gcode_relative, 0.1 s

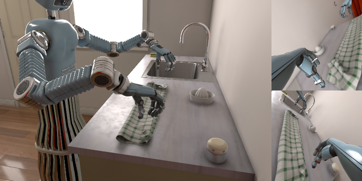R 593 -337 104, 6 -6 -100, 69 72 0, 29, tips 16 67 126, 25 112 127, 7 113 127, -11 113 122, -28 116 106. L 598 251 112, 2 -1 -100, -82 58 -2, 60, tips 16 -39 130, 24 -117 127, 6 -116 127, -11 -116 122, -28 -117 106. Camera 709 -1012 466, -21 91 -37, 98 22 0

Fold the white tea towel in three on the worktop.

T1 G91 G1 X-0.3 Y1.2 Z-2.4 A-0.4 B-0.7 C0.4 S30.5
T2 G91 G1 X1.6 Y-4.3 Z-2.1 A0.0 B0.1 C1.6 S64.1
T2 M100 (thumb) 0.0 -5.2 -0.6
T2 M100 (index) -0.4 5.0 0.1
T2 M100 (middle) 0.0 4.9 0.0
T2 M100 (ring) 0.0 1.8 0.0
T2 M100 (little) 0.0 1.1 0.0
